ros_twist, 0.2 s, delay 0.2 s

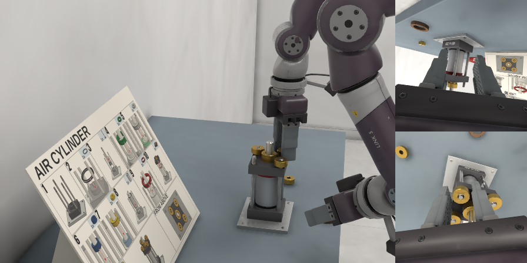R 459 -38 138, 0 -1 -100, -57 82 -1, 35. L 350 90 80, 66 -48 -58, 59 81 0, 42. Base. Camera 173 1162 633, 34 -87 -35, -93 -37 1

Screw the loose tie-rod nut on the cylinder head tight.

right_twist: {linear: {x: 0.006, y: -0.003, z: 0.001}, angular: {x: 0.00, y: -0.01, z: 1.88}}
right_gripper: {position: 0.000}
left_twist: {linear: {x: 0.000, y: 0.000, z: 0.000}, angular: {x: 0.00, y: 0.00, z: 0.00}}
left_gripper: {position: 0.042}
cmd_vel: {linear: {x: 0.000, y: 0.000}, angular: {z: 0.00}}
